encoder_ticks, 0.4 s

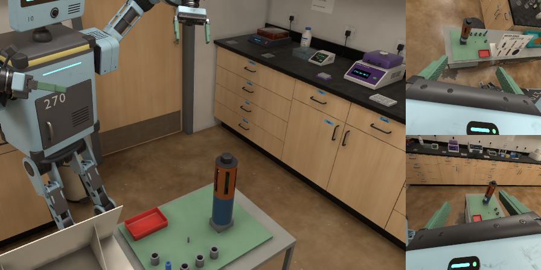R joints 58 56 -3 134 -82 72 -11, 355 -199 563, 52 79 -33, 84 -42 34, 110. L joints -6 132 27 86 -24 64 -26, 472 325 619, 45 -51 -73, -64 -75 14, 110. Torso joints 518. Base. Camera 1205 -747 978, -45 72 -52, 84 55 3
2708,2686,2010,3568,1118,2869,1928,110,1977,3555,2353,3028,1777,2774,1747,110,518,0,0,2048

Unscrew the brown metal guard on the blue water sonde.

2710,2686,2010,3567,1118,2869,1928,110,1978,3556,2353,3027,1777,2775,1747,110,518,23,29,2021
